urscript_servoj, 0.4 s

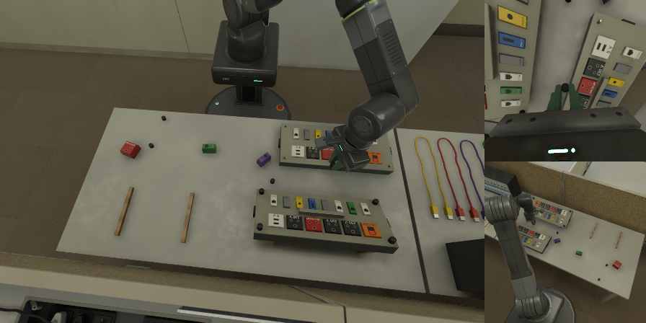R joints -39 49 74 -1 57 109, 545 305 814, 0 -1 -100, -94 -34 0, 14. Torso joints 380. Base. Camera 843 76 1430, -41 -6 -91, -10 99 -2
servoj([-0.6792, 0.8637, 1.2892, -0.0103, 0.9917, 1.9052])
rq_move(223)
set_torso([0.380])
set_base([0.000, 0.000, 0.0000])

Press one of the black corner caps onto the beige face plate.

servoj([-0.8515, 0.9733, 1.0642, -0.0080, 1.1058, 1.7171])
rq_move(255)
set_base([0.000, 0.000, 0.0001])
